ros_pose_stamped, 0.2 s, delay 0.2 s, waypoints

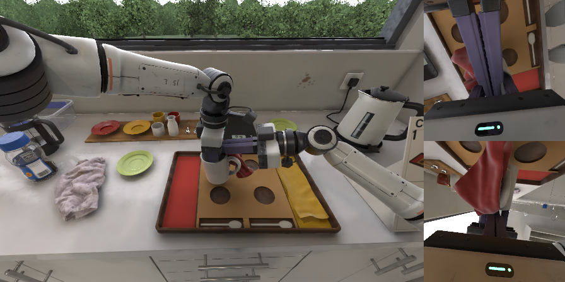R 506 -29 158, 22 95 -23, -97 23 0, 1. L 504 -33 77, 0 -1 -100, -98 21 0, 36. Base. Head -3 39. Camera 156 -5 466, 78 -4 -63, -5 -100 0
right_pose: {position: {x: 0.5058, y: -0.0292, z: 0.1578}, orientation: {x: -0.489, y: 0.613, z: 0.385, w: 0.486}}
right_gripper: {position: 0.0013}
left_pose: {position: {x: 0.5039, y: -0.0326, z: 0.0769}, orientation: {x: 0.630, y: -0.776, z: 0.004, w: 0.005}}
left_gripper: {position: 0.0363}
base: {forward: 0.0000, left: 0.0000, turn_left: 0.000}
head: {pan: -0.053, tilt: 0.680}

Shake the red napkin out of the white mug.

right_pose: {position: {x: 0.5067, y: -0.0200, z: 0.1587}, orientation: {x: -0.492, y: 0.612, z: 0.386, w: 0.485}}
right_gripper: {position: 0.0004}
left_pose: {position: {x: 0.4995, y: -0.0410, z: 0.0789}, orientation: {x: 0.628, y: -0.778, z: -0.001, w: 0.002}}
left_gripper: {position: 0.0698}
base: {forward: 0.0000, left: 0.0001, turn_left: 0.001}
head: {pan: -0.064, tilt: 0.684}
